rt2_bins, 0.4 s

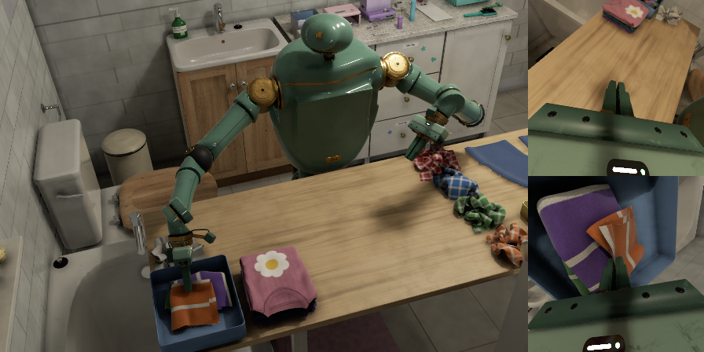R 626 -613 65, 52 -7 -85, 85 -10 52, 3. L 476 129 227, 29 -71 -65, -93 -38 0, 3. Base. Camera 1690 -587 1243, -77 16 -62, 26 96 -7

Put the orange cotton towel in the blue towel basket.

0 127 128 129 128 128 128 203 128 128 128 128 128 128 240 128 128 128
